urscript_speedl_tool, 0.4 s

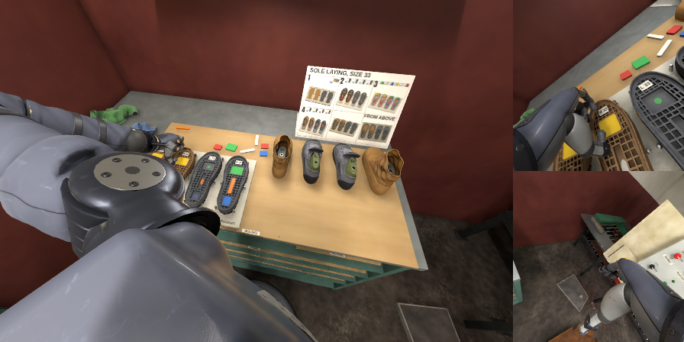R 562 278 -106, 0 100 0, 94 0 34, 96, tips 15 -12 123, 21 106 124, 4 106 125, -13 107 122, -28 104 102. L -305 566 496, 6 100 5, -18 6 -98, 24, tips 16 -20 107, 17 -74 108, 6 -43 74, -10 -40 66, -22 -39 60. Base. Head 45 53. Camera 642, 0 80 60, 100 0 0

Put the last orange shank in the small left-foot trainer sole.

speedl(in_tool([0.000, 0.000, 0.000, 0.00, 0.00, 0.00]), a=5) # right
rq_move(0) # right
set_thumb([0.000, 0.000, 0.000]) # right
set_index([0.000, 0.000, 0.000]) # right
set_middle([0.000, 0.000, 0.000]) # right
set_ring([0.000, 0.000, 0.000]) # right
set_little([0.000, 0.000, 0.000]) # right
speedl(in_tool([-0.083, -0.170, -0.017, -0.04, -0.26, -0.07]), a=5) # left
rq_move(201) # left
set_thumb([0.002, -0.006, -0.001]) # left
set_index([0.000, 0.009, -0.003]) # left
set_middle([0.000, 0.000, 0.000]) # left
set_ring([0.000, 0.001, 0.001]) # left
set_little([0.002, 0.000, -0.002]) # left
set_base([0.000, 0.000, 0.000])
set_head([0.00, 0.00])
